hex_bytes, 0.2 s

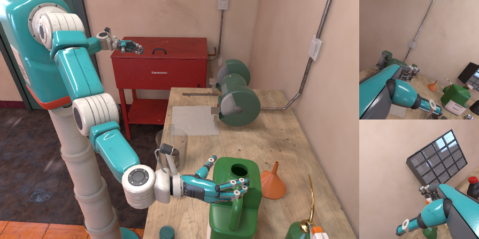R 87 358 320, 77 0 63, 63 0 -77, 63, tips 10 -8 81, 14 69 82, 3 70 83, -8 70 80, -19 69 68. L -192 387 978, 42 12 -90, -91 3 -42, 63, tips 10 8 81, 14 -69 82, 3 -70 83, -8 -70 80, -19 -69 68. Camera 1657, -1 60 80, 100 1 0

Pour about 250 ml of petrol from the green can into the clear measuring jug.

71B8007FE80080080000080080080080080080080080080080080080080080080072780781A800800800000800800800800800800800800800800800800800800800
